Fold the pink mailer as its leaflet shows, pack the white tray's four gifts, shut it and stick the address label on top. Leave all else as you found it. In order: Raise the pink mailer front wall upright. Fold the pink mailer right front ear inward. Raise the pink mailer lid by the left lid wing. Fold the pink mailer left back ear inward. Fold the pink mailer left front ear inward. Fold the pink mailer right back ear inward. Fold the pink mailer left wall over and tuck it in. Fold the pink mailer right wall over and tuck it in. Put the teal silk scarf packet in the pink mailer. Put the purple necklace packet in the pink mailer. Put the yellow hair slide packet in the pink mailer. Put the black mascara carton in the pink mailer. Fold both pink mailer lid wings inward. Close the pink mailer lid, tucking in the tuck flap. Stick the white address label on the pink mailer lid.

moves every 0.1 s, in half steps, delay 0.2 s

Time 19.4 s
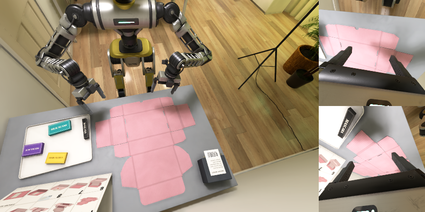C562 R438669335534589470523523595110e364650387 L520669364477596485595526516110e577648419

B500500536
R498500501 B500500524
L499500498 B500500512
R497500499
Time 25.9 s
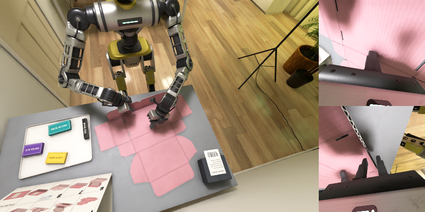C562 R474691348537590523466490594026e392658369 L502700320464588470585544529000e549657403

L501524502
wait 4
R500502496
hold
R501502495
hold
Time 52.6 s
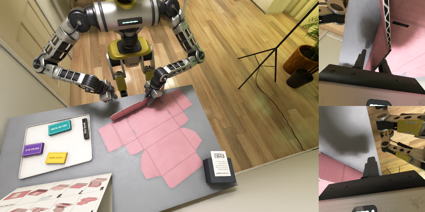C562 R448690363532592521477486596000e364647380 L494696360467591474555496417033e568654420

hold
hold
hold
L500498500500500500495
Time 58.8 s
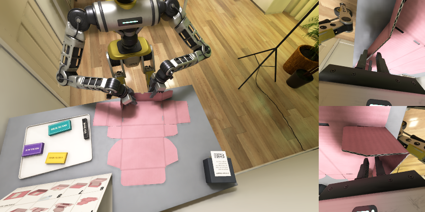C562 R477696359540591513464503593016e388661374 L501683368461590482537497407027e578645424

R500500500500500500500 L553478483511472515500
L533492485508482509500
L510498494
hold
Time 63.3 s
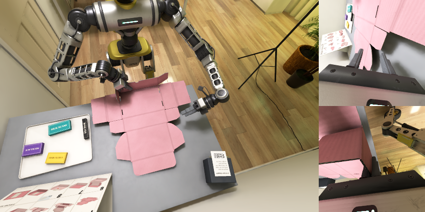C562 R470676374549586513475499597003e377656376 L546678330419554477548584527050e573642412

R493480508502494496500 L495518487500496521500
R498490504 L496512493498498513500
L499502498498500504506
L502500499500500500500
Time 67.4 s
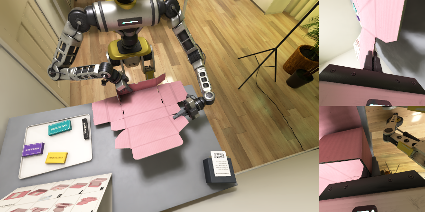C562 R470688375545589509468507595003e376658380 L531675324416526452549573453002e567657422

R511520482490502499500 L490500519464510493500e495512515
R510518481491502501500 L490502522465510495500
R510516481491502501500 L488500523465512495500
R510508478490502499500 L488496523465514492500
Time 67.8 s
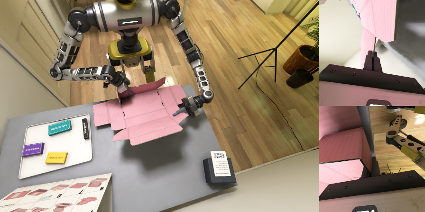C562 R471694373544590505468510594003e377659381 L531673327415515449550555433002e565661426

R510500478 L489492520465514492500
R509496476495500499500 L489492520467512491500
R508496477495500499500 L489492520466512489500
R509498479495500499500 L489494520466512489500
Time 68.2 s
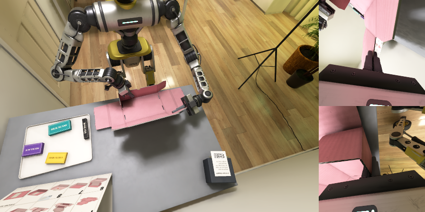C562 R472696370544590501469514594003e378660381 L530671331412505452547531417002e563663427

R509498479495500499500 L490496519468512488500
R508496477493500500500e507506500 L491498521467512487500
R507496480492500498500e505504501 L490500522467512487500
R504498486489500497500 L488504528467512487500
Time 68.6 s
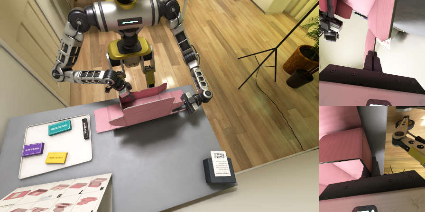C562 R474696366545589499469516594003e380660380 L529669335409500458542505409002e561664427

R503498489485500497500 L486508531469512486500
R501498495482502497500 L485510534469512486500
R501500497481500495500 L486512536468512484500
R500502500479500496500 L485514539468512484500e505504520
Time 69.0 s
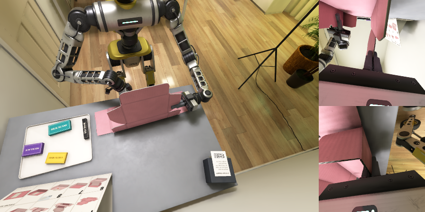C562 R475696363548588493469524592003e378660382 L527670340406499465534477409002e560665430

R500502500479500496500 L485516541469512486500
R500504500480500498500 L485520541470512485500
R500504500480502498500 L485524539469514483500
R502506499483502498500 L488528535469512483500
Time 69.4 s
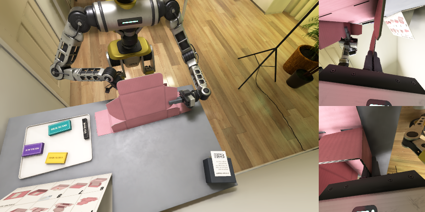C562 R474695364552583481471538588003e375660386 L524672349404503472523451416002e561666435

R502504496488502500500 L488526532472510484500
R501500497 L491516521484506488500
R501498497 L496508509
L497504502
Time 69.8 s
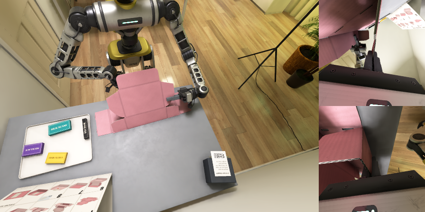C562 R474696364554580474472546584003e374661388 L522677356403509477510431429002e560668439

hold
L497500499505502501500
L501494490517498506500
L504486479529494514500
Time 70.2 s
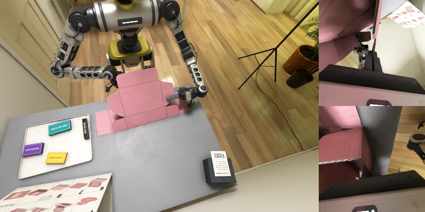C562 R474696364554580474472546584003e374661388 L522677356403509478510431429002e560668438

R501500495498500501500 L503482473533492518500
R501500495501500502500 L504482470535490517500
R501498495507500505500 L504484470535490517500
R501498495511500507500 L505486469535490517500
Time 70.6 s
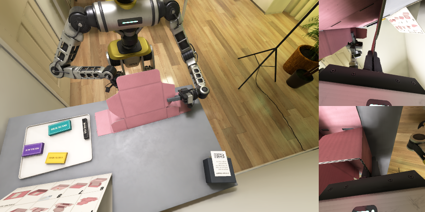C562 R474696364554580475472545585003e374661388 L524673351404503473521449417002e560667435

R502498496514500508500 L507488468535488517500
R502498496516500507500 L508490465536488514500e506492490
R503498494516500507500 L508492465536488514500e509490488
R501498495514500508500 L510494464536488514500
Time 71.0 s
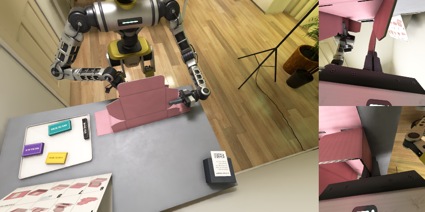C562 R474696364550585485471534589003e376660384 L526671344406499465534474409002e560666433

R501498495514500508500 L510498464537488511500
R501498495516500507500 L509498463537488511500
R501498495516500507500 L509502463536486510500
R502500496516500507500 L508506465537486509500
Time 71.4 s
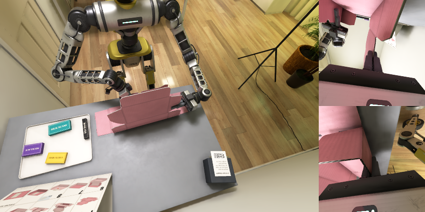C562 R475696363547588495469521593003e379660380 L528669336410500457543501410002e561664430

R502500496514500508500 L509504467537488509500
R501498495514500508500 L510504469535488508525
L511504482522492506500
R501498497502500503500 L517502497510496501500
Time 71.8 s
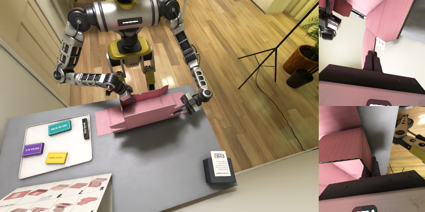C562 R475696362543590506469508595003e383660377 L530670329414506449551526418002e563663427

L534498511504486495500
R500500500 L549498518504474491500
L556498521504468491500
L552496518502470492500e526494566
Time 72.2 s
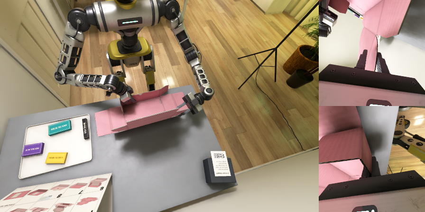C562 R475696362542591507469507595003e384660376 L537670330421511440560529426027e566663434

L532498512501482495500e518494540
hold
hold
hold
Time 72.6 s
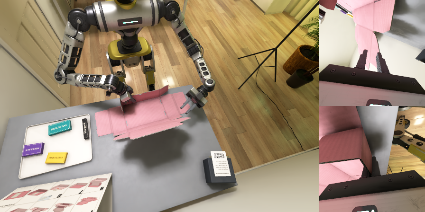C562 R475696362542590507469507595003e384660376 L545670333431515429572527436027e569662443

hold
hold
L506512499498510489496
L514522496499520478491
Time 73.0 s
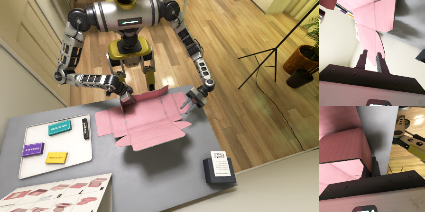C562 R475696362542590507469507595003e384660376 L544670333431515430571527435027e569662443

L518522494498524473500
L518520494497524474495
L516522495497524474500
L514524496498524473496
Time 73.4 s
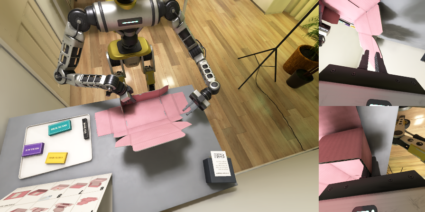C562 R475696362542590507469507595003e384660376 L548675332424527441563513424013e572658434

L516522495498524473500
L518522494497524474500
L518522494497524474500
L518524494498524473492
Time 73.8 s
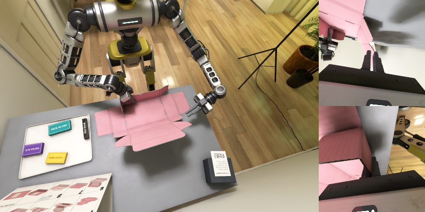C562 R475696362542590507469507595003e384660376 L552680331421542455549500413008e573652424

L511526491499522475500
L500532488499516475500
L479546480498508473500
L459552477499500475500
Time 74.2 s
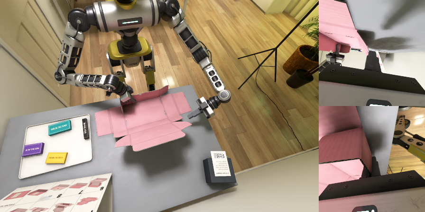C562 R475696362542590507469507595003e384660376 L554686329424556468533491406000e571647415

L453534499504494479500
L454510529511488482500
L457490550514486485500e532504560
L451480558517486486500
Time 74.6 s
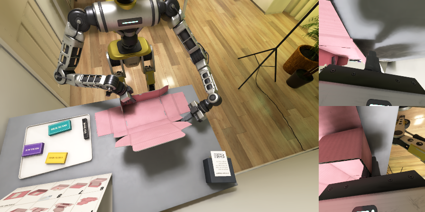C562 R475696362542590507469507595003e384660376 L545693329436570467535489407000e571651419

L440480553516484484500
L431484537514484480500
L429492513514484480500
L432496491512482481500
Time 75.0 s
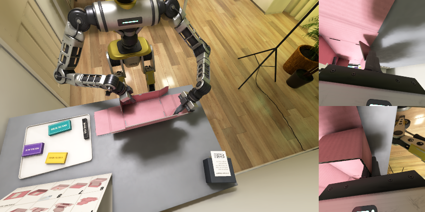C562 R475696362542591507470507595003e383660376 L533688340450581469545493411000e576650427

L437506474512484484500
L443516461512484489500
L458526455509484492500
L474528455507488492500
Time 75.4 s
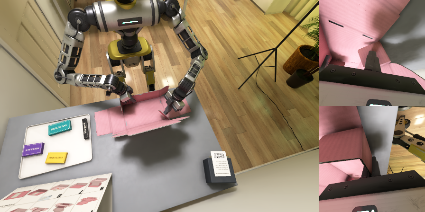C562 R475696362542590507470507595003e384660376 L519690335465589471555495417000e569651415

L488518472504492495500
L497506490
L500500500500500500500
L500500500
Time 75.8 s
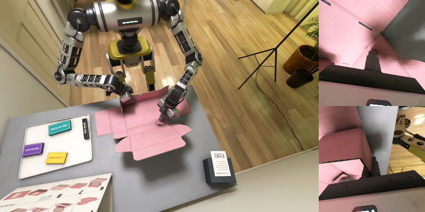C562 R475696362542590507470507595003e384660376 L515693329470591472561496421000e562651409

L501496506500498500500
L504478539504490502500
L508462574508480507500
L505458592509474508500
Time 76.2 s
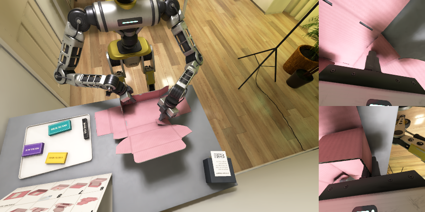C562 R475696362542590507469507595003e383660376 L515691333470591473563497422000e565652411

L500462599509472508500
L495472604510470510500
L495482607513468511500
L495486607513466511500
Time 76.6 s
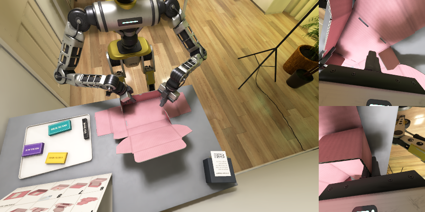C562 R475696362542590507469507595003e384660376 L516683354470591472578507438000e573653425

L495488607512466509500
L495492604510472510500
L497500594509478508500
L500524576506486503500
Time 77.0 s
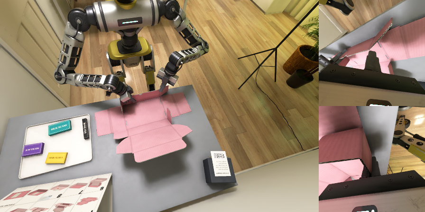C562 R475696362542590507469507595003e384660376 L514680377470591472590517459000e578652442

L507546552
L522548515501498502500
L538538483500496504500
L550522459503492505500
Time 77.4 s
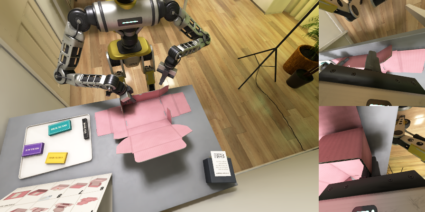C562 R475696362542590507469507595003e384660376 L516688388470591473592520466000e582648456

L551508445505490504500
L533498430507484500500
L508492422508478498500
L476492426510476494500
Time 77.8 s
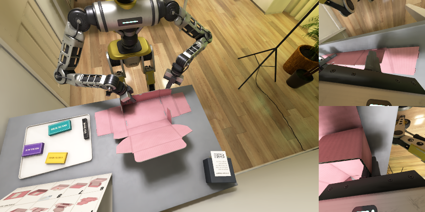C562 R475696362542590507469507595003e384660376 L526691377470592473594524475000e582648451

L452496437511474491500
L435498459508472491500
L426500483508472493500
L429502504507476496500
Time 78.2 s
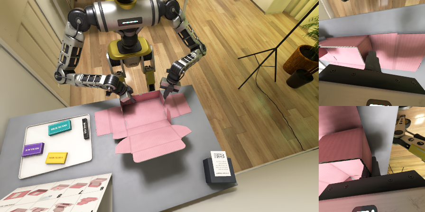C562 R475696362542590507470507595003e383660377 L517690363480595476598520496000e570658432

L440504516505482497500
L467502515503490498500
L490500506
L498500501500500500500
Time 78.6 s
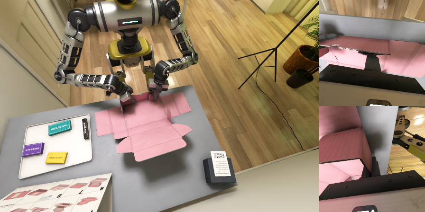C562 R475696362542590507469507595003e383660376 L505690365486596478598517510000e561663425

hold
hold
L498498476508486502500
R500500500500500500519 L494498450516474504500
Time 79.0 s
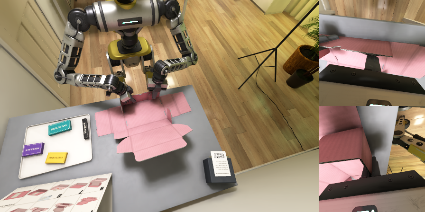C562 R475696362542590507469507595003e383660376 L505690365486596478598517510000e561663425

L486508439519476501500
R496494498500502500500 L478522441517482497500
R479462491500506500500 L471538450510490494500
R461428485502512499500 L473550460508496493500
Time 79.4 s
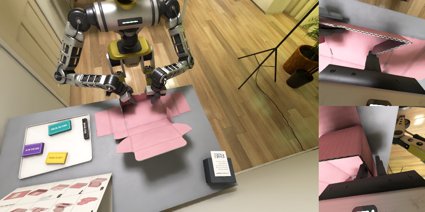C562 R475695362542590507469507595022e383660376 L502692353488599488595515529000e551662412

R454422476504516500500 L484546479
R453436467506520499489 L496534493
R453462451508526498500 L502520499
R455488434511532496489
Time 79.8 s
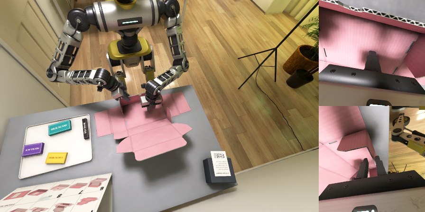C562 R466680356544590504481505598011e376653374 L498701348491599492594511531000e545662409

R457498425513534495500
R458500427513534495500
R461510423510534494500
R465522419510534494500
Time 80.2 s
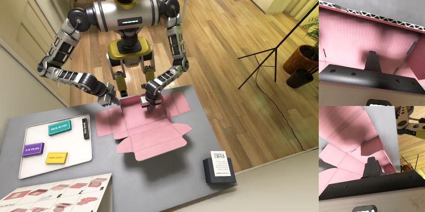C562 R456678341547588501506496600000e369648376 L498701348491599492594511531000e545662409

R469528418511534491500
R473532416511532491500
R478534413511532491500
R486532407512532489500
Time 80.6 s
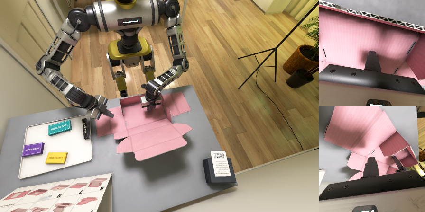C562 R449684323552585496531486594000e369649376 L498701348491599492594511531000e545662409

R497532407514528488500
R507530408515524487500
R526526416518518483500
R541522430521514476500
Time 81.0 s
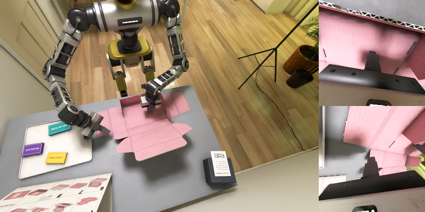C562 R447691303559580493548472583000e379652370 L498701348491599492594511531000e545662409

R549520460522508474500
R545516490520504475500
R530506524520506486500 L502514499499500498500
R516496548519510501500
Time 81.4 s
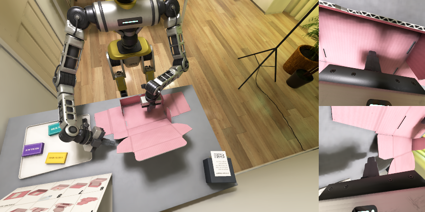C562 R456695294573568501546450573000e395653362 L498701348491599492594511531000e545662409

R507488565518512515500
R514490584518512524500
R526484582516514528500
R541490576513514530500
